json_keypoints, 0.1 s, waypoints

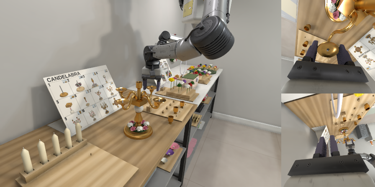R 222 -255 301, 28 49 -82, -86 50 0, 15. L 287 247 206, 0 0 -100, 97 -22 0, 57. Base. Camera 333 1071 473, 1 -94 -34, -100 -2 2
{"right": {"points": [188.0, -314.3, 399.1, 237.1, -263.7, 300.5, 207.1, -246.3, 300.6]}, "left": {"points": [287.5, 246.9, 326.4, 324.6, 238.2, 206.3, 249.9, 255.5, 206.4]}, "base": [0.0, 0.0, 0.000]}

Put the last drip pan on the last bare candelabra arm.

{"right": {"points": [188.1, -315.1, 398.7, 236.8, -263.9, 300.2, 206.9, -246.5, 300.5]}, "left": {"points": [286.7, 247.9, 324.0, 321.4, 239.9, 204.1, 252.3, 255.7, 204.0]}, "base": [-0.3, -0.2, 0.000]}
